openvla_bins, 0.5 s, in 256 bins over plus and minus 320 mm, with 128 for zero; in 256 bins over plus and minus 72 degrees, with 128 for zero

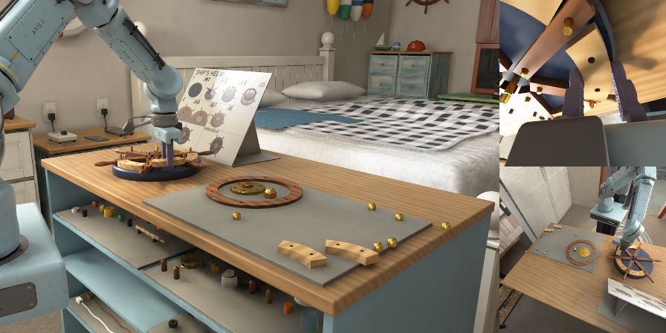R -222 -21 1184, -1 97 25, 46 22 -86, 28. Base. Camera 332, 1 -97 -25

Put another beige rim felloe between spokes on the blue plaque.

128 132 129 128 128 128 0 128 128 128
